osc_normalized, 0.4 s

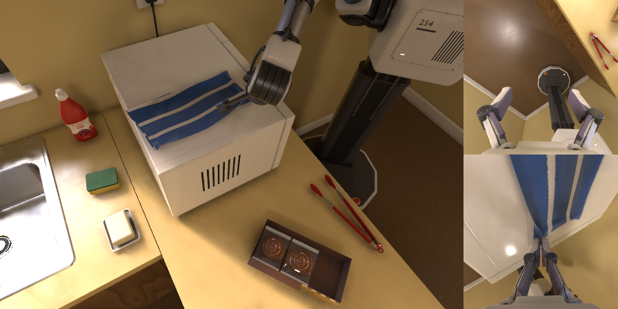R 486 -489 303, -61 -20 -77, -52 -63 57, 2. L 564 247 400, 0 0 -100, 0 -100 0, 96. Camera 1034 -419 844, -54 -12 -84, -27 96 4

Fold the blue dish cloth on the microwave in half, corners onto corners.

[0.031, 0.028, 0.022, 0.004, 0.002, 0.000, 0.55, 0.000, 0.000, 0.000, 0.000, 0.000, 0.000, -1.00]
